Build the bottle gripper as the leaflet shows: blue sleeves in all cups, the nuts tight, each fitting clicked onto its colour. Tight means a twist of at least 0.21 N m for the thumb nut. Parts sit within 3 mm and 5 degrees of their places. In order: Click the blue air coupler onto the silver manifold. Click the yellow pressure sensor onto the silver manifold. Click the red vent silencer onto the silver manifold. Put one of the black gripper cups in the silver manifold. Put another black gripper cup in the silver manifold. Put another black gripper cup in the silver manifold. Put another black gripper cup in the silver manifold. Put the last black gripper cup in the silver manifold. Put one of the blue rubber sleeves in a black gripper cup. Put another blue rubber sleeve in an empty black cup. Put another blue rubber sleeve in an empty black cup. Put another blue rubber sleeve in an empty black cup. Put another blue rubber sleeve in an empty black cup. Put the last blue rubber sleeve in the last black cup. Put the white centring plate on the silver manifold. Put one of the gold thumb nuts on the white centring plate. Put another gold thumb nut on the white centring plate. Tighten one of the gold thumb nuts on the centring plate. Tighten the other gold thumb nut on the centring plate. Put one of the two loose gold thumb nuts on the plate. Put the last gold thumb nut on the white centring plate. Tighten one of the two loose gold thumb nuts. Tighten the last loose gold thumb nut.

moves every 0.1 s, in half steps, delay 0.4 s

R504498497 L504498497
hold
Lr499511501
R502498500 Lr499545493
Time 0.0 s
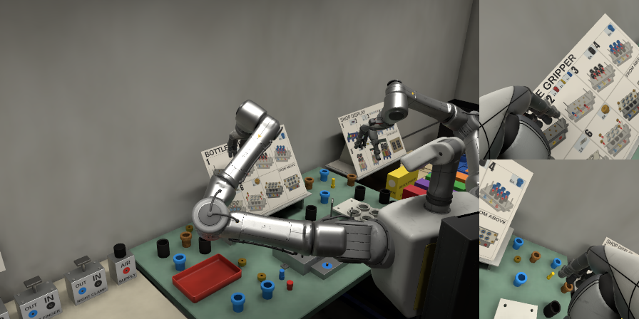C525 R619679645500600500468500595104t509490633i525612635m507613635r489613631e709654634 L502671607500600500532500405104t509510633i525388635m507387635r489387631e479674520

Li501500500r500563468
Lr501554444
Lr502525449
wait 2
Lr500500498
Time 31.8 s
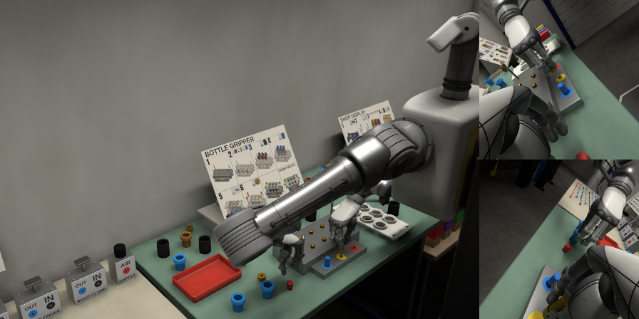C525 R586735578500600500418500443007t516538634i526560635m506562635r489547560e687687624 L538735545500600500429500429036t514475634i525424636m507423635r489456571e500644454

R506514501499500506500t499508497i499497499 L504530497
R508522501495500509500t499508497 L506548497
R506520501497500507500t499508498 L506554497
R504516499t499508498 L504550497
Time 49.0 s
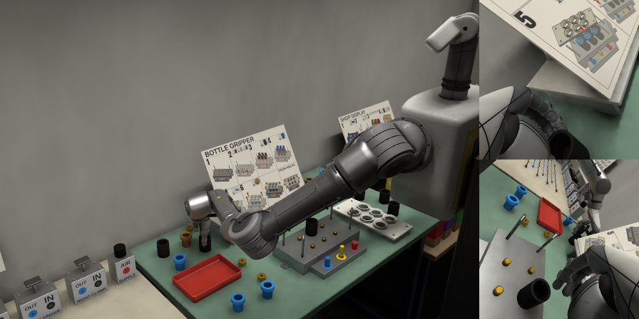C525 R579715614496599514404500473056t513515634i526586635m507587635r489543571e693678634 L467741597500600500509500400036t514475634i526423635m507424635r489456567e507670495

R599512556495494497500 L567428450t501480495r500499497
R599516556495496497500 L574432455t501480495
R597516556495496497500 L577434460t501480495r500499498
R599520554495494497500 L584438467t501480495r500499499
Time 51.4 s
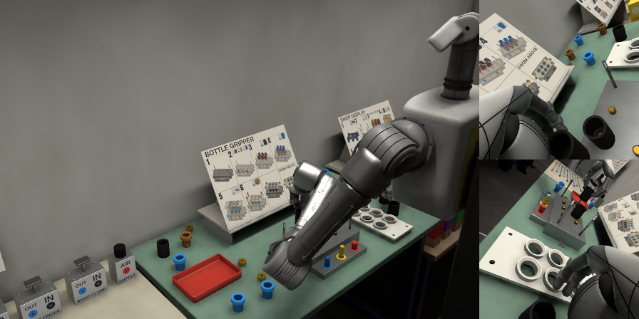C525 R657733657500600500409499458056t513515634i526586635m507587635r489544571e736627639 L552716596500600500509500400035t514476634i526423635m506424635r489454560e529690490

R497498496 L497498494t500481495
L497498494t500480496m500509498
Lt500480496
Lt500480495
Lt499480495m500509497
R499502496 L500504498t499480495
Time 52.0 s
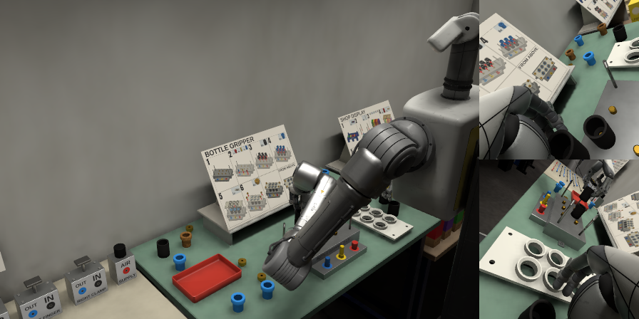C525 R656733657500600500409499458056t513515634i526586635m507587635r489544571e736627639 L552716595500600500509500400035t514476634i526424635m506424635r489454560e528690489

R501518494 L499522496t499480495
R501532494 L501538496t499480495
R501538494 L501544496t499480495
R501536494 L499540496t499480495
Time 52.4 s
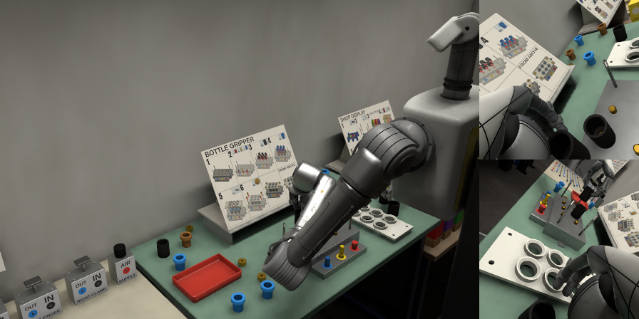C525 R656734657500600500409499458056t513515634i526586635m507587635r489544571e736627639 L552716595500600500509500400035t514476634i526424635m507424635r489454560e528690489

R501526494 L499530496t499480495
R499516496 L502520498t499480495
L500516498t499480495
L499516496t499480495
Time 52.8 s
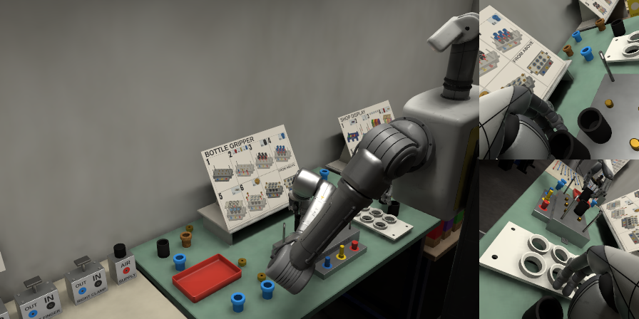C525 R656741657499600499409499458056t513515634i526586635m507587635r489544571e735633638 L552724595500600500509500400035t514476634i526424635m507424635r489454560e531692486

L499514496t499480495
L500512498t499480495
L500510498t499480495
L499506496t499480495
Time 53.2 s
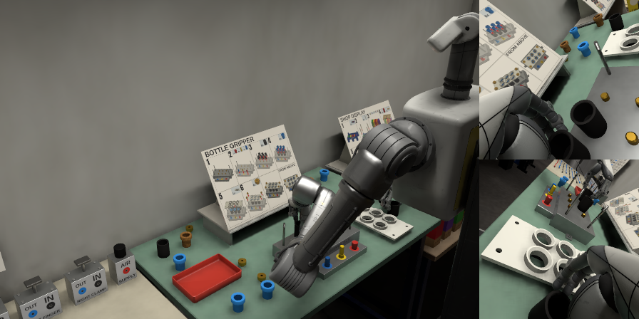C525 R656744656500600500409499458056t513515634i526586635m507587635r489544571e734635638 L552729595500600500509500400035t514476634i526424635m507424635r489454560e533693485

L499502496t499480495
Lt499480495
Lt499480495
Lt499480495
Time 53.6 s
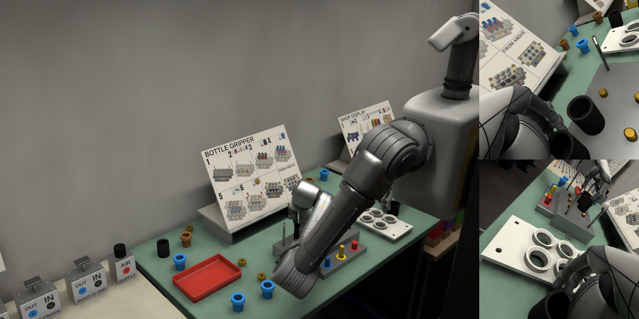C525 R656744656500600500409499458056t513515634i526586635m507587635r489544571e734635638 L552732595500600500509500400035t514476634i526424635m507424635r489454560e534693485

Rt500503500i499498500m500497500 Lt499487497i499507498m500506498
Rt501505500i499495500m500495500 Lt500497500i500502500m500501500
Rm500495500 L501500496500502500500t500501500i500499500m500499500
Rt501504500i500495500m500495500 L501498496500504500500
Rt501504500i500496500m500495500 Li500499500m500499500
Ri500496500m500495500 L500500498500502500500t500501500i500499500
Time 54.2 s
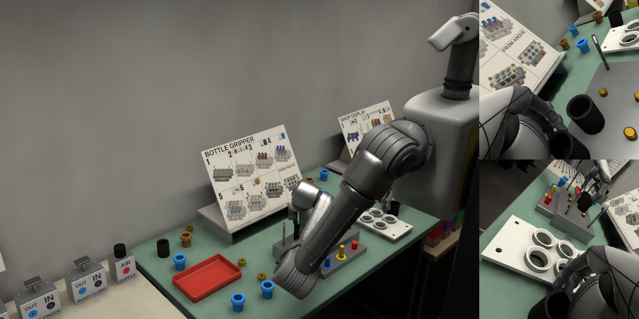C525 R656744656500600500409499458051t513517634i525584635m507584635r489544571e734635638 L552732595500600500509500400036t514476634i526423635m507424635r489454560e534693485

Rt501503500i500496500m500495500 L500492498500502500500t499504500i500496500m500497500
R502498498t501503500i500496500m500495500 L500472498t499508500i500493500m500492500r500502504
Rt500499500i500496500m501500500 L491450495i500493500m500490500r500501506
Rt500505500i500499500m500498499 L468434487500494500500m500494500r500501506
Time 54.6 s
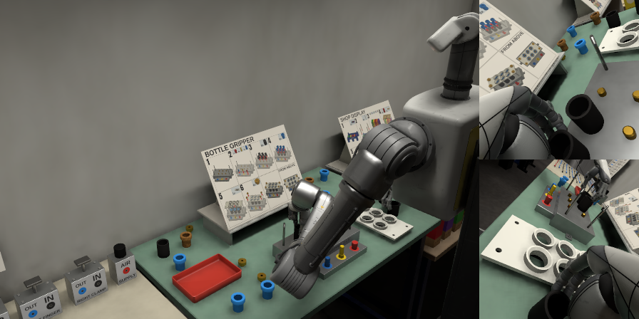C525 R656744656500600500409499458041t514521634i525579635m507578635r489544571e734635638 L552732595500600500507500400040t514478634i526421636m507422636r489454560e533693485

R500494498t501514498i500496499m500494498r500500497 L442432478500490500500r500501506
R499482496t502521495i499493498m499490496 L421440471500488500500r500501505
R493468495t502520495i499491498r500500497 L407450471500488500500r500501504
R483456492t502520496i499489498m500488497r500500497 L399458473500488500500
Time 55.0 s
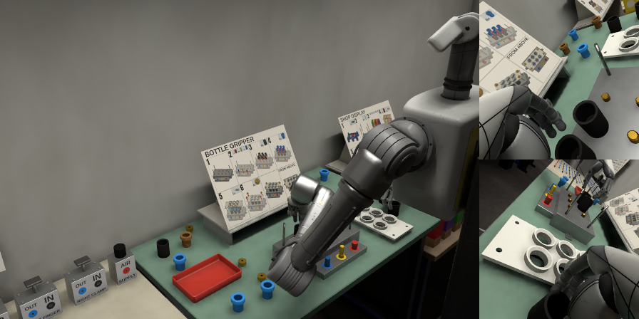C525 R657744657499600500409499458039t514521634i525576635m507576636r489544571e735635638 L549723594500600500508500400055t513485634i526414636m507413636r489455566e529690485

R466448489500498500500t501519496r500500497 L395468475500486500500
R444444480t501520496m500489497r500500497 L394476479500486500500
R427446470500498500500t502521495r500501497 L392482482500488500500t500499500
R418450464500498500500t502521495r500501497 L390490484500488500500
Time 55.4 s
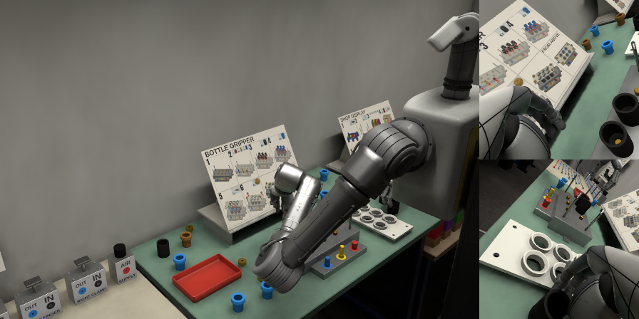C525 R655738656500600500409500458036t514524634i526576635m506576635r489544567e735631639 L530712589500600500517500401056t513486634i526414636m507413636r489456571e519682479

R413454458500498500500t502521495r500501497 L389496486500488500500
R412460454500498500500t502521495r500501497 L389502490500488502500
R412464450500498502500t502521495 L390506492500488502500
R413468446500498502500t502521495r500501499 L392512496500486502500
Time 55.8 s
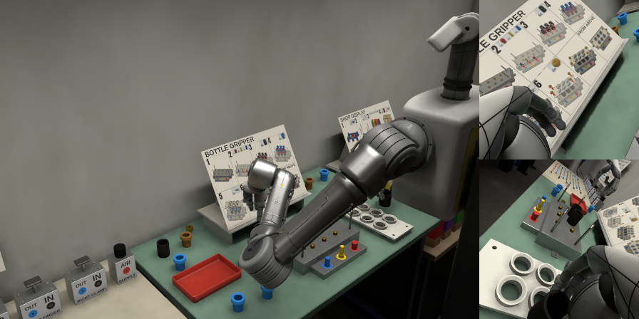C525 R641727651500600500410500456036t514523634i526575635m507575636r489545563e732629642 L507708585501600500526500403056t513485634i526414636m507413636r489456571e512673473

R415470444500498502500t502521495 L393518498500486502500
R418474439500498502500t502521495 L393522502500488502500
R418478437500498502500t502521495 L395528503500488502500
R419482433t502521495 L398532507500488502500
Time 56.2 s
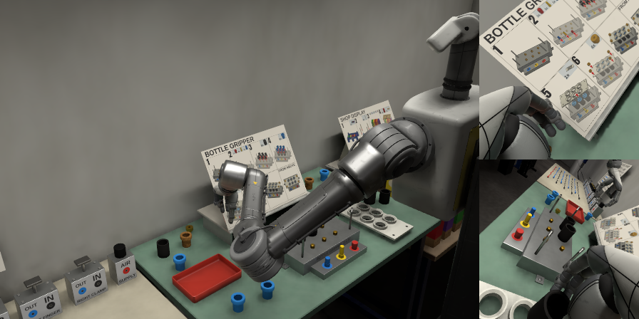C525 R621720641500600500411500455036t514523634i526575635m507575636r489546561e724638645 L483710584501600500535499406055t513485634i526414636m507413636r489456571e508668474

R423484431500498502500t502521495 L400538511500488502500
R425488428500496502500t502521495 L403542514500486502500
R428492426t502521495 L405546516501486504500
R430494423t502521495 L412550519501488504500
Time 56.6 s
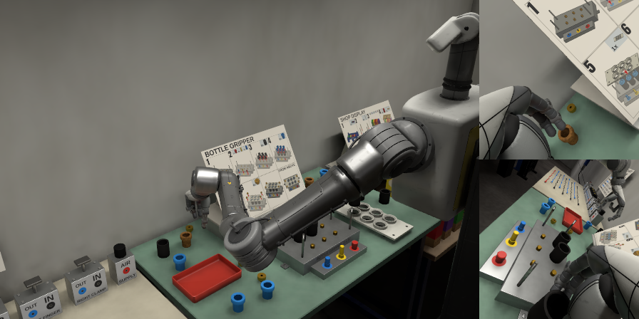C525 R603715628500600500411500454036t514523634i526575635m507575636r489546561e711651647 L459716585501600499543499410055t513485634i526413636m507413636r489456571e504665481

R433498419500498500500t502521495 L422550520501488504500
R439500418t502521495 L438544517501488504500
R448504423498498502500t502521495 L460534514501488504500
R460508435498498502500t502521495 L483518507
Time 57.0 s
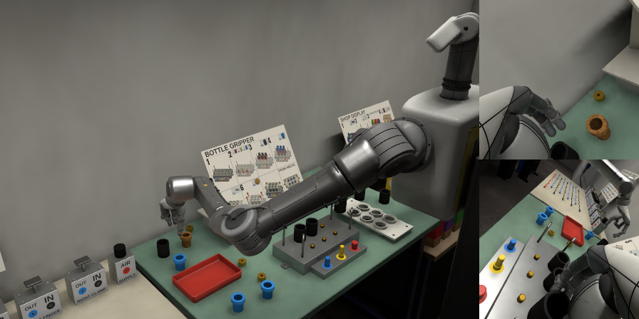C525 R587714612500600500412500452036t514523634i526575635m507575636r489546561e693664646 L438726588502600500551499414055t513485634i526413636m507413636r489456571e503664497

R475510453500498502500t502521495
R490504475t502521495 L506498499498500502500
Rt502521495
Rt502521495
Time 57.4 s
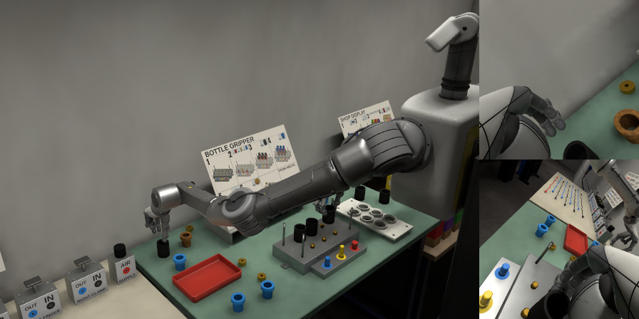C525 R575715596500600500413500451036t514523634i526575635m507575636r489546561e678674640 L427734591501600501558500418055t513485634i526413636m507413636r489456571e504662512

Rt502521495 L506498501
Rt502521495
Rt502521495
Rt502521495
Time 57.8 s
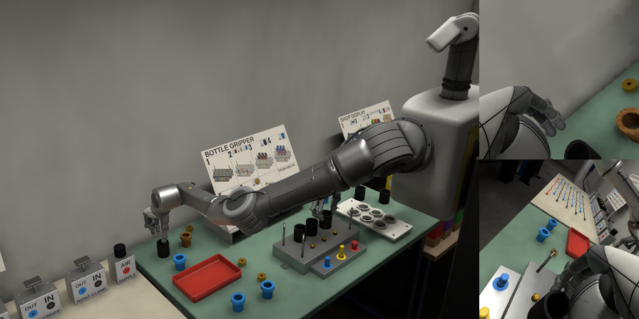C525 R573716593500600500413500450036t514523634i526575635m507575636r489546561e675676638 L428734591500600500558500418055t513485634i526413636m507413636r489456571e504662512

R504500499t502521495 L506494499
Rt502521495 L508494499
Rt502521495
R504498499t502521495
Rt502521495
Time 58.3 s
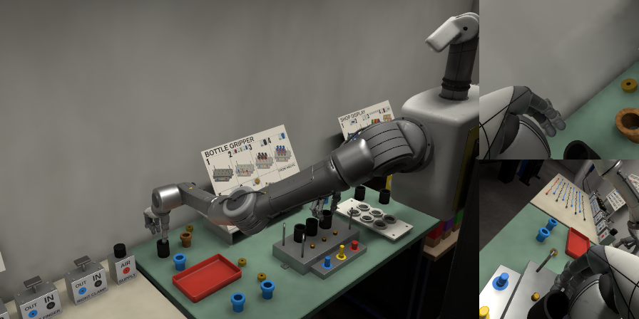C525 R573716593499600500413500450036t514523634i526575635m507575636r489546561e676676638 L428734591500600500558500418055t513485634i526413636m507413636r489456571e504662512

Rt502521495
R504508499t502521495 L506506499
R504526499t502521495 L506522501
R504540499t502521495 L506534501
R504544499t502521495 L506536501
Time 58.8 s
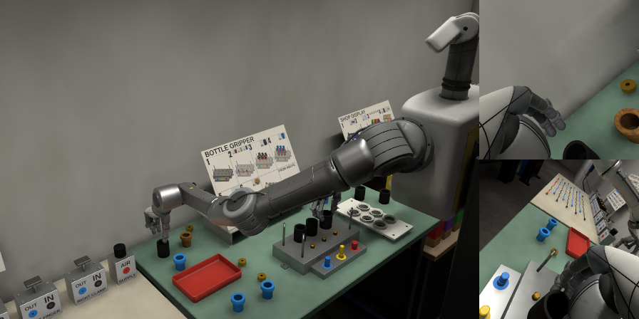C525 R574716593500600500413500450036t514523634i526575635m507575636r489546561e676676638 L428734591500600500558500418055t513485634i526413636m507413636r489456571e504662511

R502538500500500500500t502521495 L506530501
R502526500t503521495 L504520499
R504518499t503521495 L504510497
R504516497t503521495 L506502497
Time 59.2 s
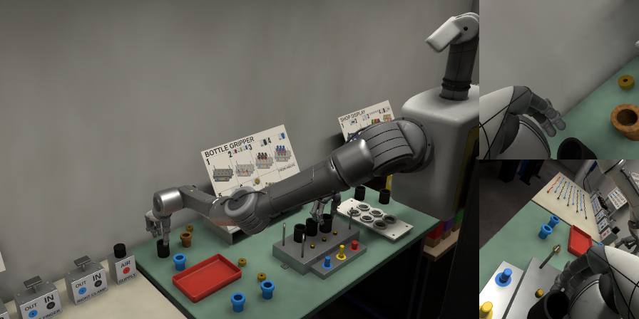C525 R574722593500600500413500450036t514523634i526575635m507575636r489546561e677679636 L429740592501600500558500418055t513485634i526413636m507413636r489456571e506663516

R502514498 L506496499
R502512500
R502510500
R502510500
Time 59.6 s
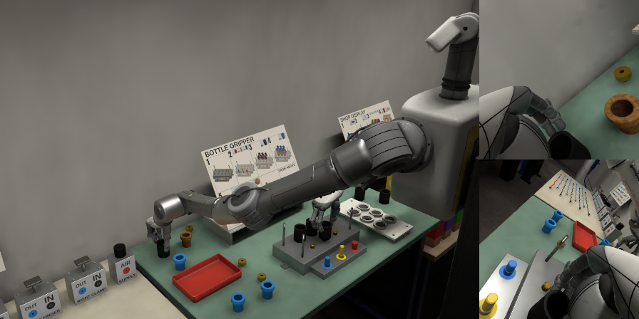C525 R574728594500600500413500450036t514523634i526575635m507575636r489546561e678680634 L429744592500600500558500418055t513485634i526413636m507413636r489456571e507663519

hold
R504502497
hold
hold
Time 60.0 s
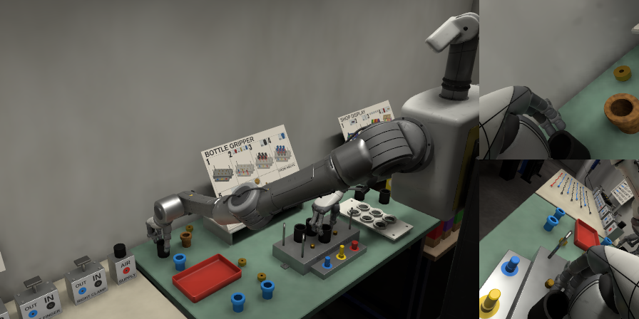C525 R574731593500600500413500450036t514523634i526575635m507575636r489546561e678681633 L429744592500600500558500418055t513485634i526413636m507413636r489456571e507663520

R504500499t501511498i499495499m500495499 Lt501497500i500504500m500504500
R504498499500502500500t500501500i500499500m500499500 Lt501495500i500505500m500505500
Rt500499500i500501500m500501500 Li500505500m500505500
R504500497500504500500 Lt501495500i500506500m500505500
Rt500499500i500501500m500501500 Lt501496500i500506500m500506500
R502494500500502500500i500501500m500501500 Lt501496500i500506500m500506500
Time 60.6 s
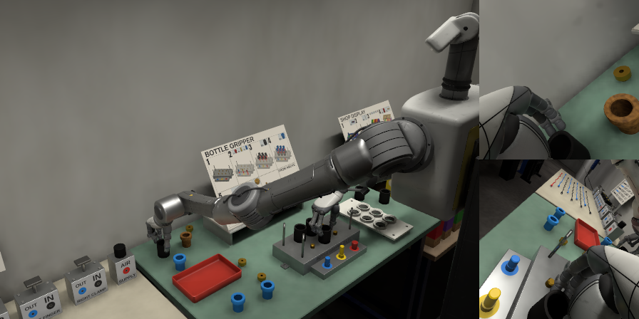C525 R574732594500600500413500450036t514523634i526576635m507575636r489546561e679681633 L429744592500600500558500418052t513484634i526415636m507415636r489456571e507663520

R502476500500502500500t499496500i500505500m500505500 Lt501496500i500506500m500506500
R505454503t499493500i500509500m500510500r500498505 Lt500501500i499501500m500506500
R513436516500504500500r500497507 Lt500496499i499503499m500502499
R523428535500508500500t500497500r500497507 L506494497t501487498i499506499m500504498r500500498
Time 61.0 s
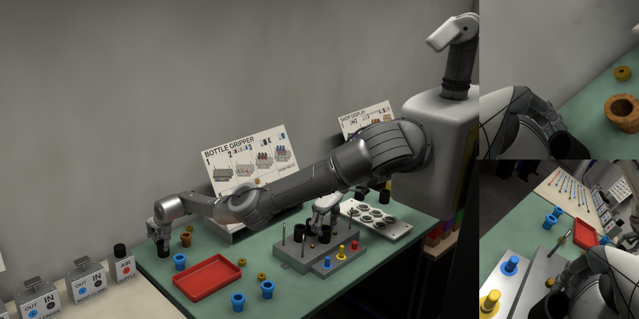C525 R574732593500600500412500452040t514521634i526577636m507577636r489546561e679682632 L429744592500600500558500418040t514478634i526422636m507422636r489456571e507663520

R537436561500510500500r500500506 L506482497500506500500t502479496i499509498m500506497r500500497
R548452580500510500500 L510468497500512500500t501484497i499507498m500505498r500500497
R556470589500510498500 L519460493500524500500t501483497i499510498m500508498r500500497
R556484591500510498500r500500501 L532458487500534500500t501483497r500500497
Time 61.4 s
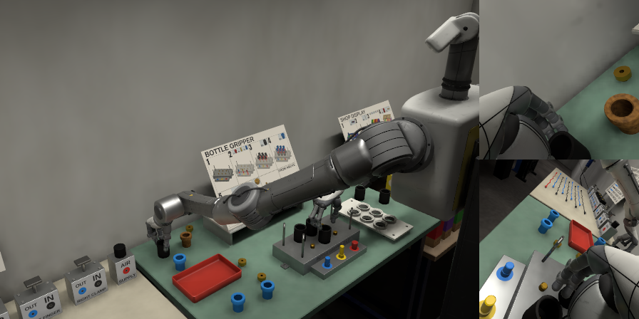C525 R575721596500600500411500455055t513514634i526586636m507586636r489543566e681677637 L429744592500600500558500418038t514479634i526424636m507425636r489456571e507663519

R556492593500510500500 L548450481502538500500t501481495i499511497m500509497r500500497e478490431
R556500593500510500500 L561448477502538500500t502478495i498512497m499510497r500499497
R556506593502510500500 L571446475500538498500t502478494r500499497
R556510593502510500500 L577448474500540498500t502478495r500499497
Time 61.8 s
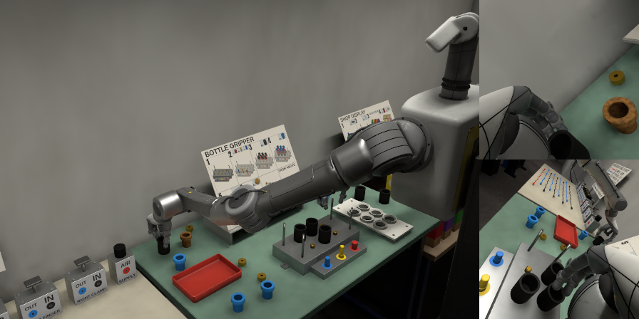C525 R585712613500600500408500462056t513514634i526586636m507587636r489544571e695665645 L431738591500600500546500411036t514477634i526424636m507425635r489456567e504662510

R556514593500510500500 L580450478500540498500t502479495r500499497
R556518593500510498500 L580452480499540496500t501479495
R556522593500508498500 L582456482499540496500t501479495r500499498
R554524591500508500500 L582460482499538496500t501479495r500499499
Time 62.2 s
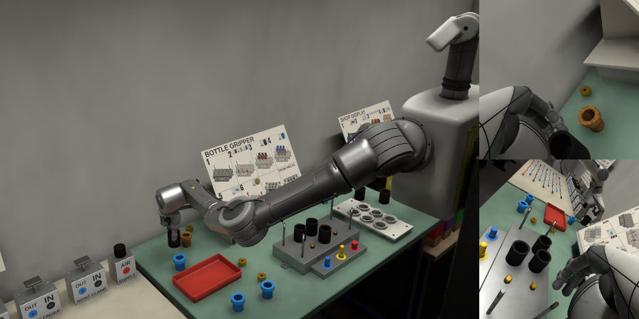C525 R597713633500600500405500469056t513514634i526586636m507587636r489544571e709652647 L444728587499600500520500402035t514477634i526425635m506426635r489455563e501661492

R554526589502510500500 L584460481499538496500t501479495
R553528587502510500500 L586462483500540498500t501479495
R553532587502510500500 L587466487502540498500t501479495
R553536587502510500500 L587470487499540496500t501479495
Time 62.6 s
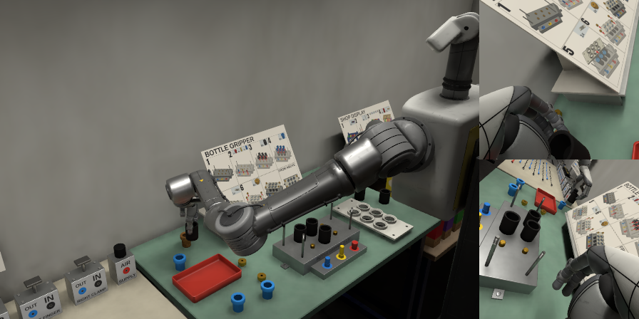C525 R609717654500600499403500475056t513514634i526586636m507587636r489544571e717643648 L461718583499600500491499400035t514477634i526425636m506426635r489454560e499657481

R551538583500510498500 L589472489499538496500t501479495
R546538578500510498500 L590474491500538498500t501479495
R538536563502510500500 L590478493500540498500t501479495
R529530544502510500500 L590480495500540498500t501479495
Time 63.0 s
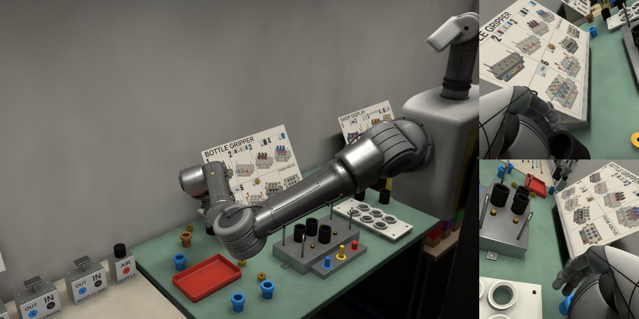C525 R620724673500600500402500482056t513514634i526586636m507587636r489544571e719640647 L479711580499600500463500407035t514477634i526425636m506426635r489454560e499654475

R518516524 L592482494500540498500t501479495
L594486496498540498500t501479495
L593490498498538498500t500479495
L593494500500538498500t500479495
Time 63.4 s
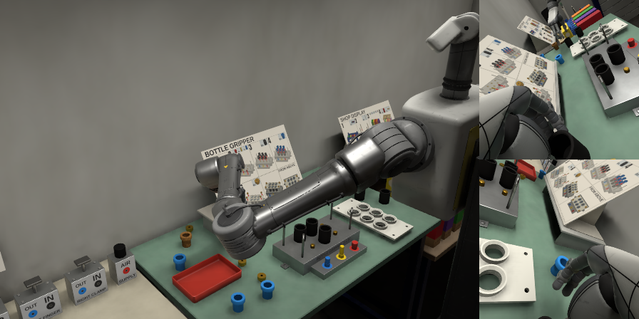C525 R629732689500600499401500490056t513514634i526586636m507587636r489544571e717644647 L498706578499600500438500421035t514477634i526425636m506426635r489454560e498653475

L593498502499538496500t500479495
L594500504500540498500t500479495
L592504507500540498500t500479495
L590510507500538498500t500479495
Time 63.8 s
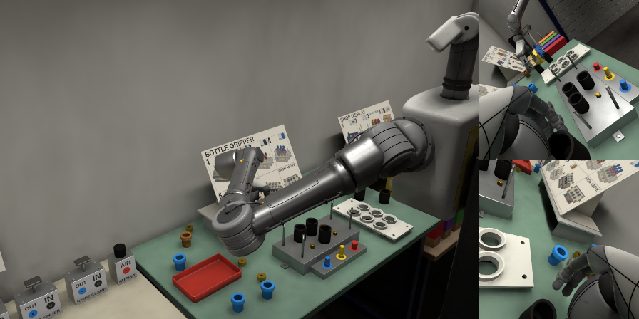C525 R630734691500600500400500491056t513514634i526586636m507587636r489544571e717644647 L518704578499600500418499442035t514477634i526425636m506426635r489454560e498654480

L590516509500538500500t500479495
L586520509500538500500t500479495
L580524510500538498500t500479495
L570530512500538498500t500479495
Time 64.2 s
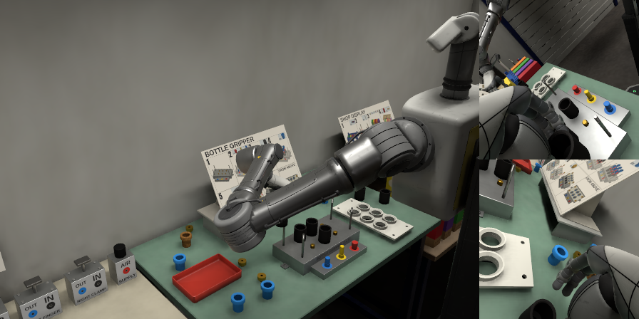C525 R630734691500600500400500491056t513514634i526586636m507587636r489544571e717644647 L538705579500600500405500468035t514477634i526425636m506426635r489454560e500659490

L552534508500538500500t500479495
L533532505500534500500t500479495
L516518502502522500500t500479495
Lt499479495m501509497
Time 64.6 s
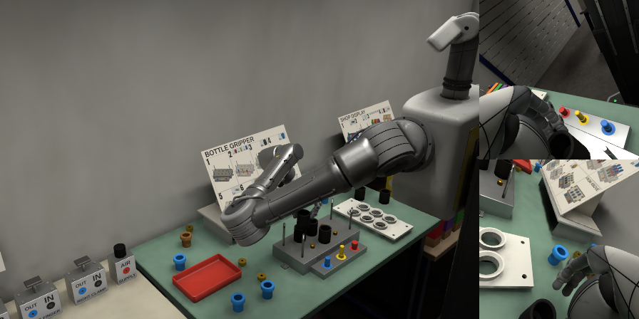C525 R630734691500600500400500491056t513514634i526586636m507587636r489544571e717644647 L556710582500600500400500497035t514477634i526425636m506426635r489454560e504664504

Lt499479495
Lt499479495
Lt499479495
Lt499479495
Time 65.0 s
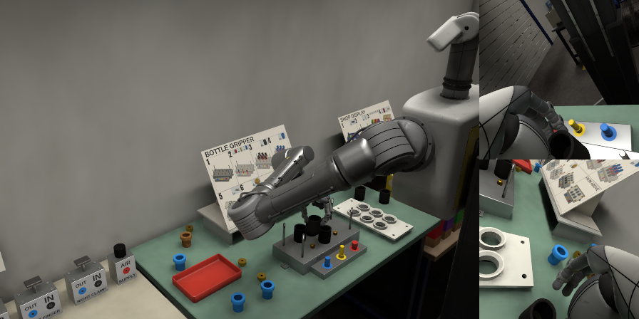C525 R630734691500600500400500491056t513514634i526586636m507587636r489544571e717644647 L562716584500600500402500518035t514477634i526425636m506426635r489454560e507666511

R497498496 L498500498t499479495
Lt499479495
R497496496 L497500496t499479495
Lt499479495
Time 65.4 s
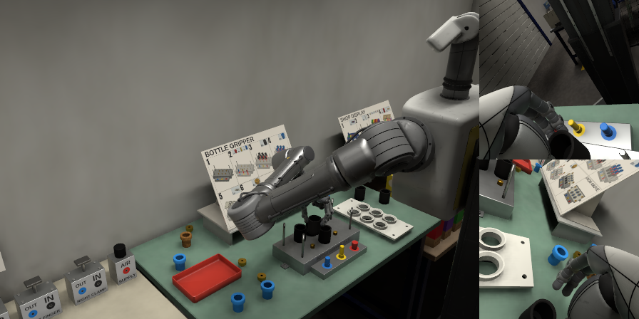C525 R631734691500600500400500491056t513514634i526586636m507587636r489544571e717644647 L562716584500600500402500517035t514477634i526425636m507426635r489454560e507666511

Lt499479495
Lt499479495
R499504496 L499506496t499479495
R499520496 L499524496t499479495
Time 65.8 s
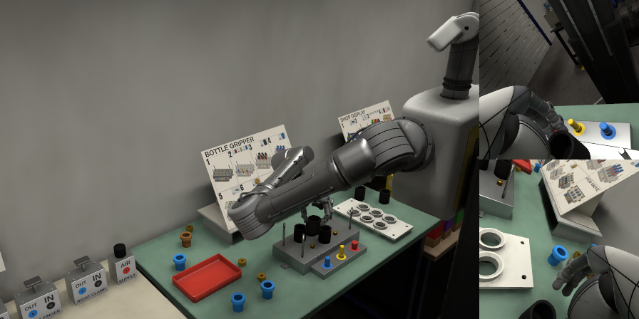C525 R630734691500600500400500491056t513514634i526586636m507587636r489544571e717644647 L562716584500600500402500517035t514477634i526425636m507426635r489454560e507666511

R499534494 L499538496t499479495
R499538494 L500544498t499479495
R501534494 L500540498500500500500t499479495
R501524496 L501528496t499479495
R499514496 L501518496t499479495
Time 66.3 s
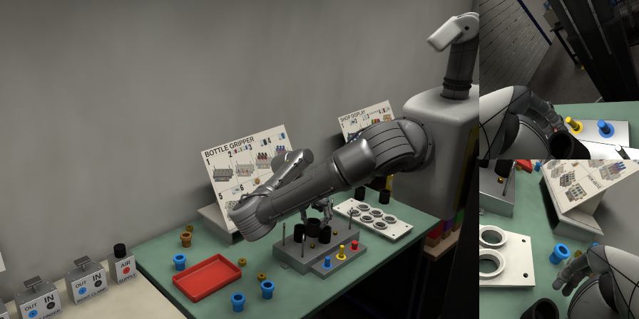C525 R630738690500600500400500491056t513514634i526586636m507587636r489544571e715647647 L562721584500600500402500517035t514477634i526425636m507426635r489454560e508668510

L499516496t499479495
L499516496t499479495
L500514498t499479495
L500512498t499479495
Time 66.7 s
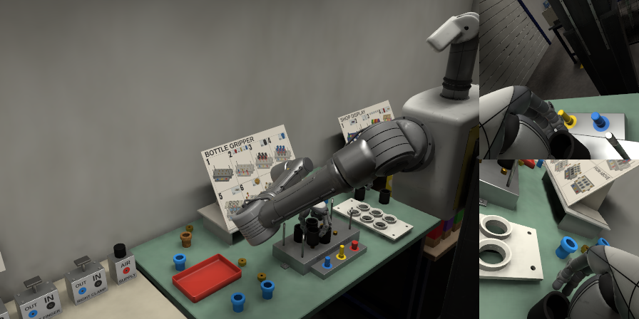C525 R630744690500600499400500491056t513514634i526586636m507587636r489544571e713651646 L562728584500600500402500517035t514477634i526425636m507426635r489454560e510670510

L500508498t499479495
L500506498t499479495
Lt499479495m499509497
Lt499479495
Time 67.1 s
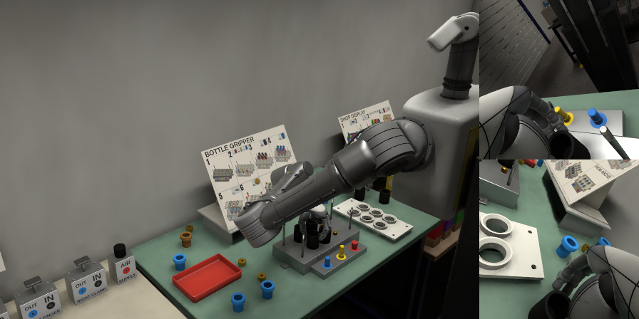C525 R630744690500600500400500491056t513514634i526586636m507587636r489544571e713651646 L562731583500600500402500517035t514477634i526425636m507426635r489454560e511671510

Lt499479495
Lt499479495
Rt500503500i500497500m500496500 Lt499487497i499507498m500506498
Rt501505500i500495500m500494500 L499500496500502500500t500498500i500501500m500501500
Ri500495500 Lt500501500i500499500m500499500
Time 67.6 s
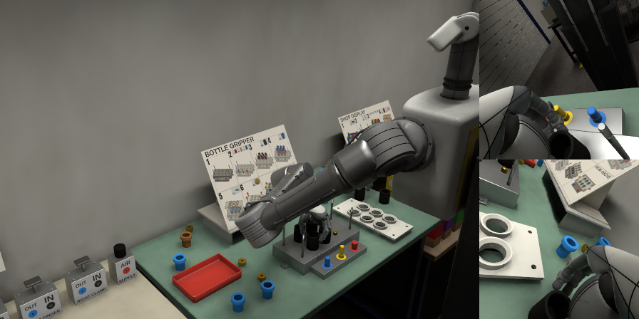C525 R630744690500600500400500491056t513514634i526586636m507587636r489544571e713651646 L562732584500600500402500517035t514477634i526425635m507426635r489454560e511672510

Rt501505500i500494500m500494500 L500500498500502500500
Rt501504500i500494500m500494500 L500500498500504500500t500501500i500499500m500499500
Rt501504500i500494500m500494500 Li500499500m500499500
Rt501504500i500494500m500494500 L499490496500502500500t499504500i500496500m500496500
Rt500502500i499498500m500498499 L499470496t499506500i499491500m500490500r500502504
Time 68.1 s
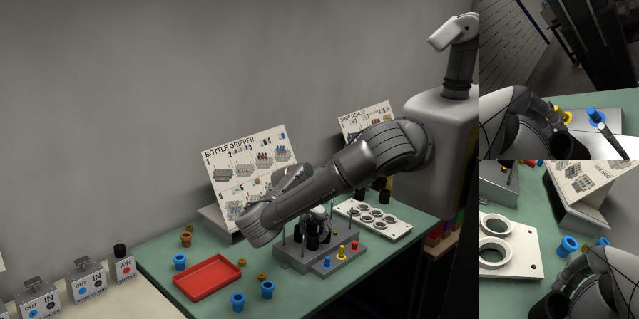C525 R630744690500600500400500491047t513519634i526581636m507582636r489544571e713651646 L562732583500600500402500518039t514479634i526423636m506424636r489454560e511672510

Rt501510498i499496499m500495498r500500499 L495450491i499492500r500503507
Rt502518496i499493498m500493497r500500497 L480436475500498500500t500502500i499496500r500502508
R499492496t502522495i499490498m500490497 L461434455500496500500m500499500r500501506
R499478496t501520495i499490497r500500497 L444446438500496500500r500500504
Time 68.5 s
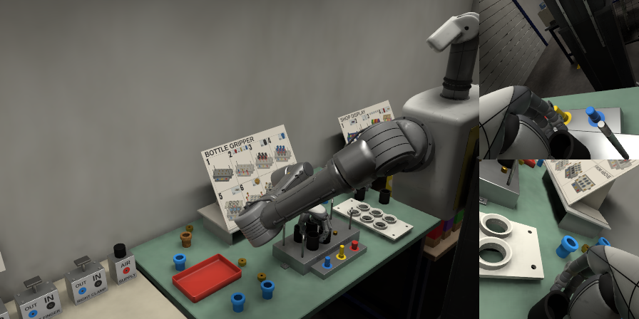C525 R630744690500600500400500491039t514521635i526575636m507576636r489544571e713651646 L562731583500600500402500520044t513481634i526420636m507421636r489454560e510670511

R494466489502504500500t502521495i498489497m499489496r500500497 L434464423500496498500r500500503
R482456474502506500500t501521495r500500497 L429482418500494498500
R469450454500508500500t501521495r500500497 L427498416
R457444440500510500500t501521495r500501497 L425510416498496500500
